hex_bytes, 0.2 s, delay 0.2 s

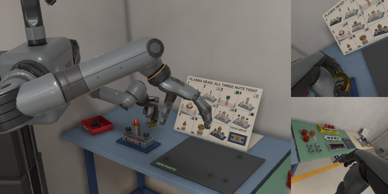R 79 414 895, 0 100 0, 100 0 -9, 96, tips 17 -13 122, 29 106 123, 6 107 125, -18 107 121. L -15 702 1525, 1 100 0, -36 0 -93, 43, tips 17 -15 124, 26 -75 125, 6 -75 125, -13 -42 57. Camera 853, -2 35 93, 100 7 0

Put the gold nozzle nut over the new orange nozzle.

8008008008008008000008008008008008008008008008008008008006186CB7E181080F72AB36800800800800800800800800800800800800
